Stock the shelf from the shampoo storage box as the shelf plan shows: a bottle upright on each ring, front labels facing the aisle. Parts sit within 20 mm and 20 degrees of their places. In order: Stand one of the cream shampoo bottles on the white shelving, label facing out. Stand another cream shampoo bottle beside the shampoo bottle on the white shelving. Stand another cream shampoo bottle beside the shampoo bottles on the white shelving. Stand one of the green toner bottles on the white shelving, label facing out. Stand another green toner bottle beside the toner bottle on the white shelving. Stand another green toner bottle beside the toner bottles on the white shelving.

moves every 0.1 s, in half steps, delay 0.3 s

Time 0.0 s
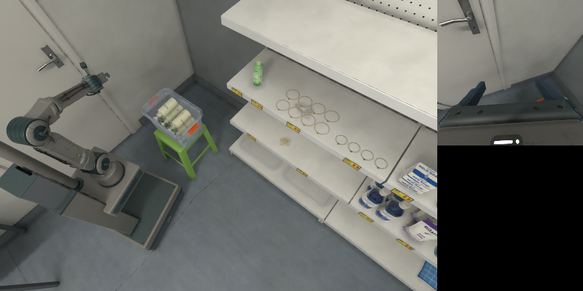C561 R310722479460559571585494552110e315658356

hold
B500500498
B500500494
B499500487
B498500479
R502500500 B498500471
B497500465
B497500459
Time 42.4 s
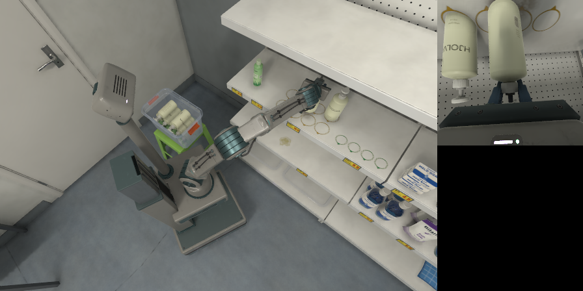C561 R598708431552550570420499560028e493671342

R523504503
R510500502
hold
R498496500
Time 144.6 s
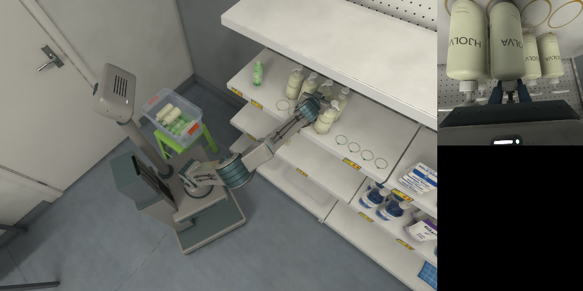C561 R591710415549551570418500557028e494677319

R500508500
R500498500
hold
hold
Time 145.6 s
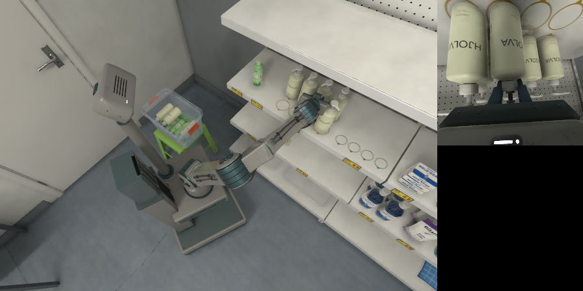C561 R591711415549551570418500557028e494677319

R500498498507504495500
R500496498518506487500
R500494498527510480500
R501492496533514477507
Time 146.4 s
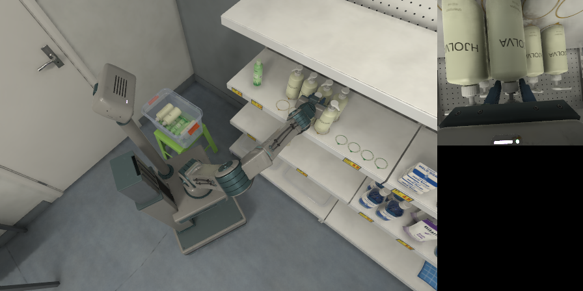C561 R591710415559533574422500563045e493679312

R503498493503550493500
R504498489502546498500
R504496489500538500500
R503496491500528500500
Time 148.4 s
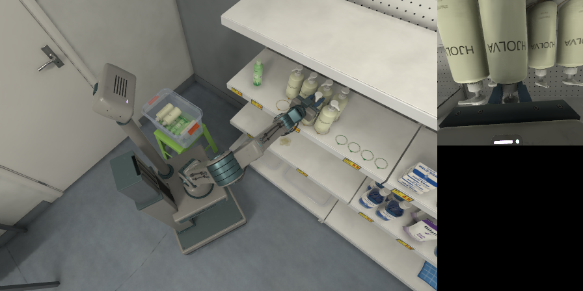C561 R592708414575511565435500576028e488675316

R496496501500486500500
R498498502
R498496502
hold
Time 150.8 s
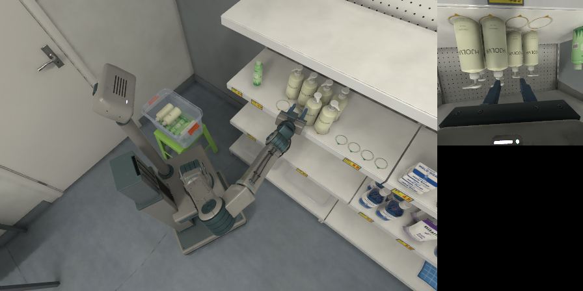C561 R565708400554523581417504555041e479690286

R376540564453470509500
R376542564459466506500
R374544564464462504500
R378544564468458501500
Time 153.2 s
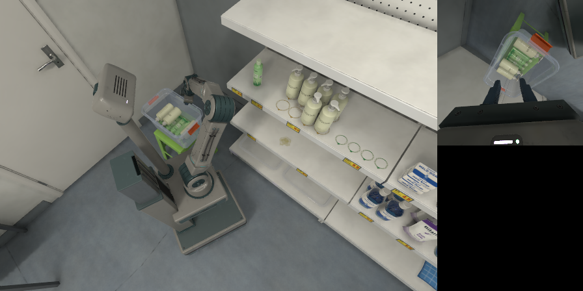C561 R425763467467591527498528404041e483672378

R384542512498454464500
R388540511502458461500
R392536511506460459500
R399532512508460460500
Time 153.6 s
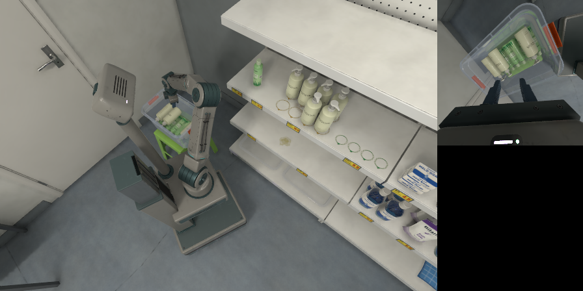C561 R401773471481597513537520409041e469678401

R407528513510462462500
R423524510511468468500
R440518505510476476500
R464510504508486485500
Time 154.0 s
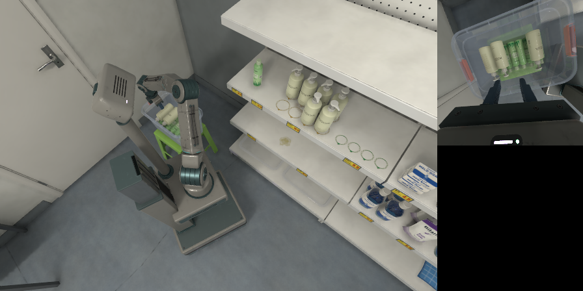C561 R379780474505599514565507424041e445687416

R482504503503494493500
R496500501
hold
hold
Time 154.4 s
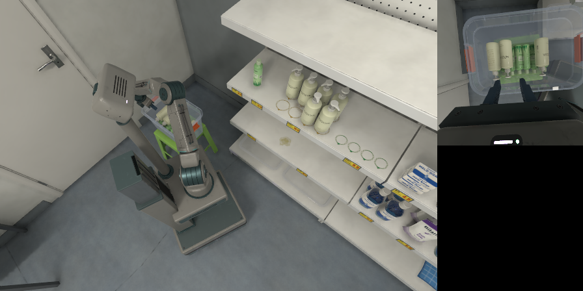C561 R369784475518596521576500435041e428693420

hold
hold
R502500500
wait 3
R500528502497500507500
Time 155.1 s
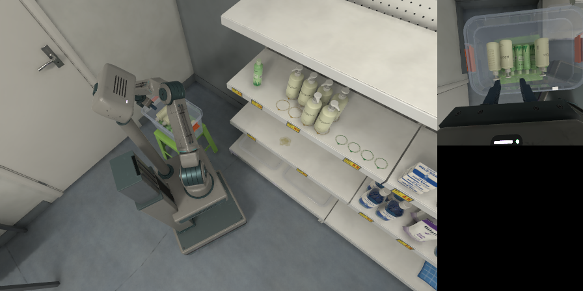C561 R369784475518596521576500435041e428694420

R501560506492500513500
R502594510487500518500e529554544
R500612510484498525500
R500626510482498529500
R500628510482498529500
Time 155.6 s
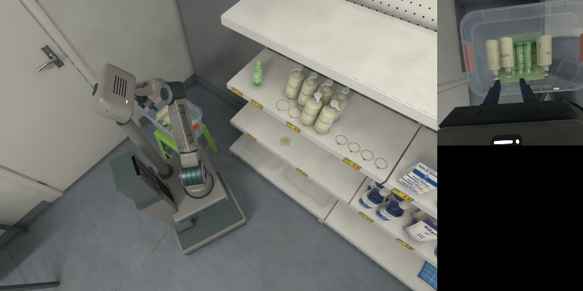C561 R369789475514597518576502435041e429696423

R498624510482498529500
R498612510484498527500
R499590508489498522500
R501564504492498515500
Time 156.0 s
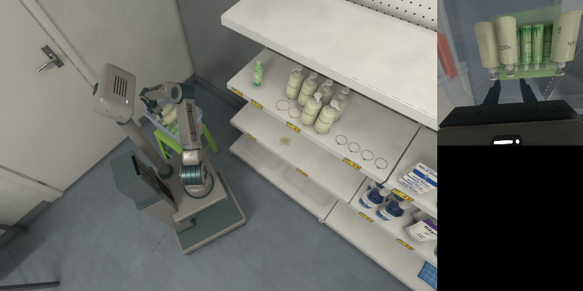C561 R369814478496600507576508435041e437712434

R500534502
hold
hold
hold
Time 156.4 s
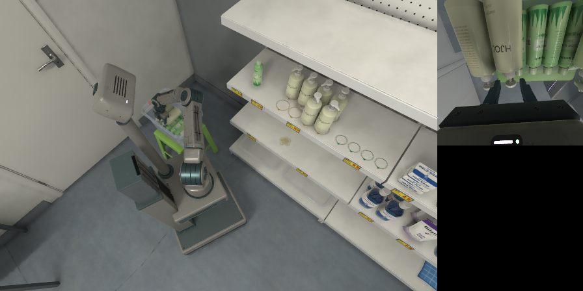C561 R369834479481598497575513436041e443729440

R496518501
R492536499498500502500
R491546497
R492540499
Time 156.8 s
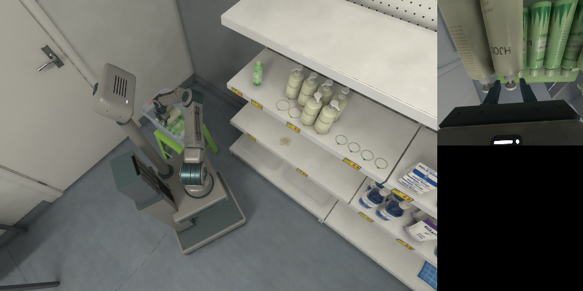C561 R369835480480598497575514436041e443731440

R491534497
R492530499
R494528499
R496526499
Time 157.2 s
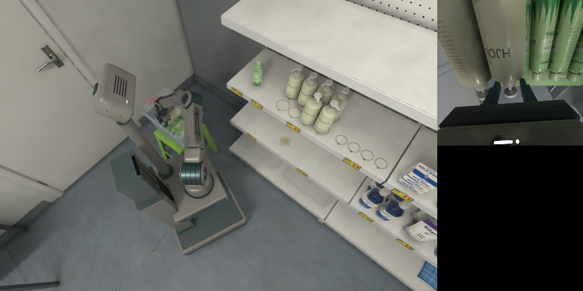C561 R367843479479598496575514436041e441737442

R498518498
R500508500500500500460
hold
hold
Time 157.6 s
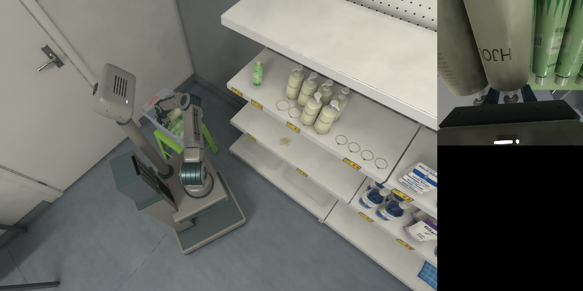C561 R365849479479598496575514436041e439741442

R502500502
R502496502
R504476501
R504452501e516472498
R506434501
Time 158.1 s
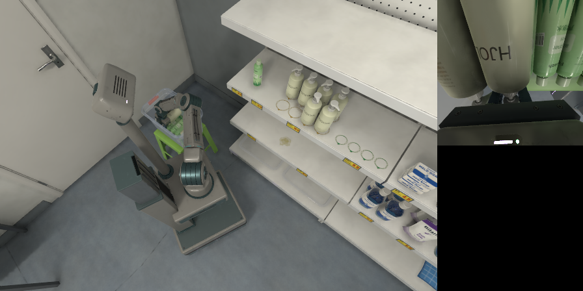C561 R365850479479598496575514436028e438742442

R506428499500498498500
R508410501498498498500
R506394499496496501500
R508384499494496503500
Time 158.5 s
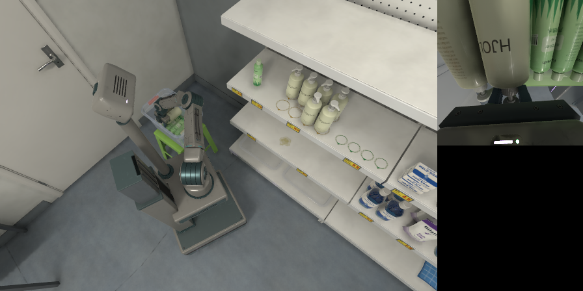C561 R366842479478597495575514435028e442737442

R508380499492496503500
R508376501492496503500
R508374499490496504500
R510372498485498504500e520466485
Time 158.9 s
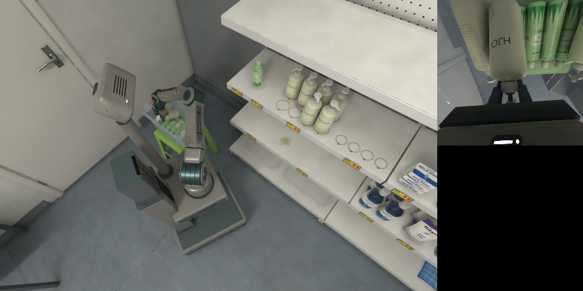C561 R368823479478597491575511435028e446727439

R512368496481498505500e514474488
R512368496479498505500
R509374495477498506500
R506398497481498505500
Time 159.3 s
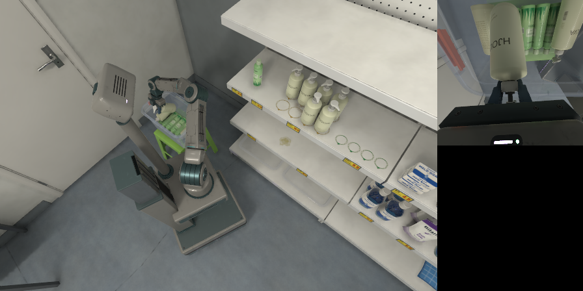C561 R370798478474595482576508435028e451718436

R504428497486500504500
R502460498492500501500
R502482498498500500500
hold
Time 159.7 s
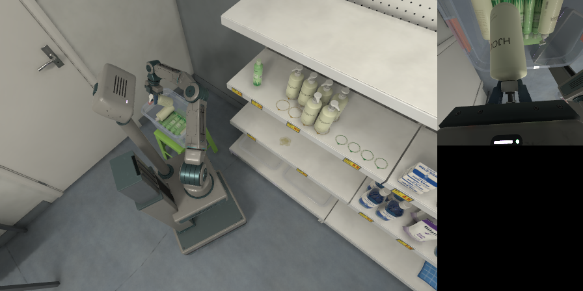C561 R372774477470590467576501435028e451714434

hold
hold
hold
hold
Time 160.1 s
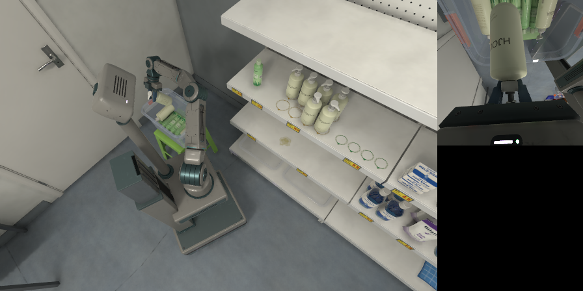C561 R372769477469588464576500435028e450713434

hold
R522486509509508495500
R547474517519518491500
R572458521527530490500
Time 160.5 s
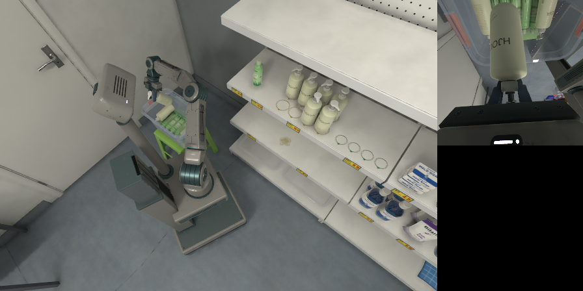C561 R372769477469588464576500435028e450713434

R585454523528538487500
R593450522528546485500e562418430
R594450520526550484500e549420426
R593452514522552484500e534422422
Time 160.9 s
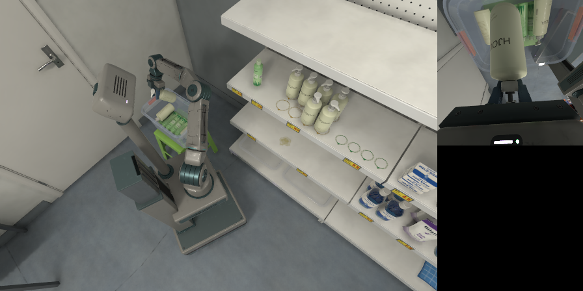C561 R380765480470592477568504427028e457705429

R591454510518552487500e518426420
R588456506516554487500e506434422
R585458503514554488500e496440426
R581460500510556488500e487446431
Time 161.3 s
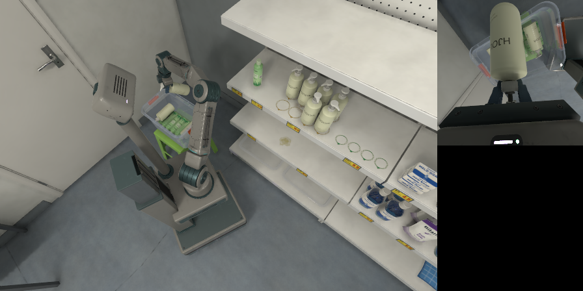C561 R399756484476597503540513409028e468689414

R578462496509556491500e482450436
R578464494509556491500e479456441
R575466490507556491500e475462445
R573468487507556493500e474468449
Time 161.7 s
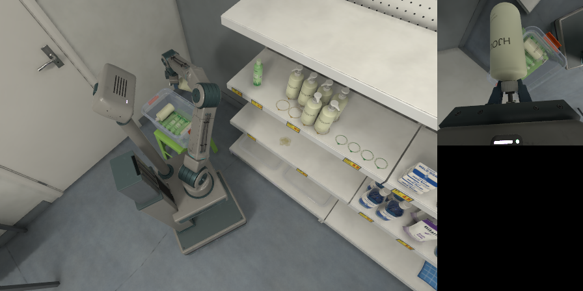C561 R418747484489597520499520402028e468674395

R569468485505556495500e473474454
R570470483505558495500
R568470481505558495500
R568472479505556495500
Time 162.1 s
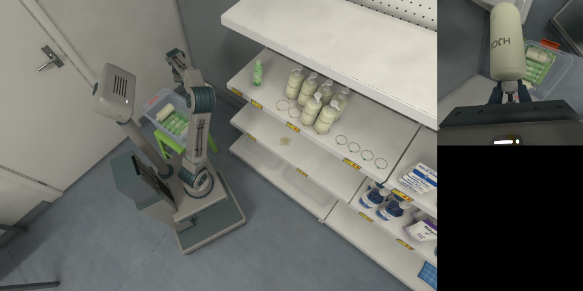C561 R433741482502596527462526411028e463667384

R569470477505556495500
R571472477507556495500
R571472475507556493500
R573472474507556493500
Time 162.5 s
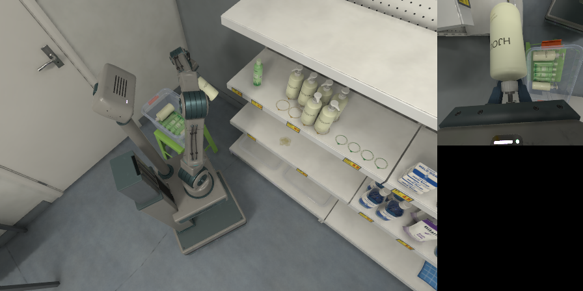C561 R445736479513595528433529431028e459664378

R573472474505556493500
R576474470507556493500
R576474468507556491500
R578474466507556491500
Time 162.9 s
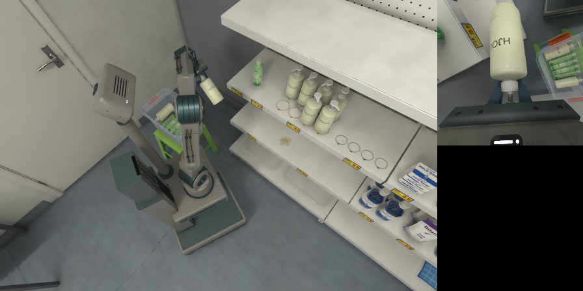C561 R460731474526593526413534465028e456662373

R578474466506556489500
R581474463508556487500
R583474461508556485500
R584476456508554485500
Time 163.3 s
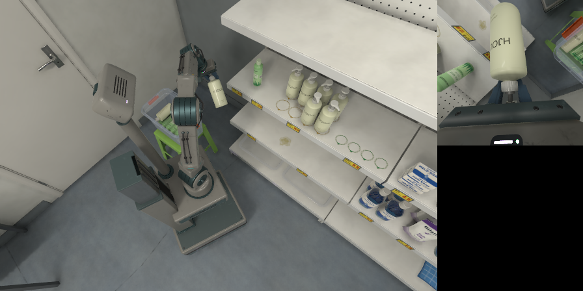C561 R475726468540590518408540504028e454661370

R588478454508554485500
R592476451508554485500
R596474451510554484500
R598472452514552484500
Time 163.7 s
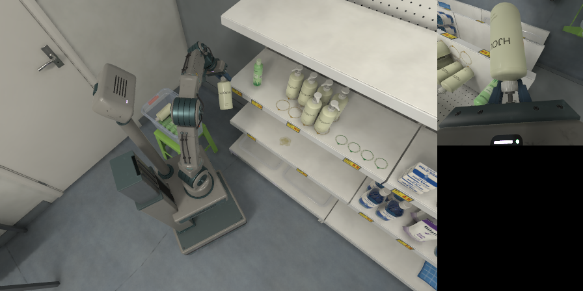C561 R492721460552585505421546541028e455661369

R602472452518550483500
R604472455524548484500
R603472460529544481500
R598472464535538478500
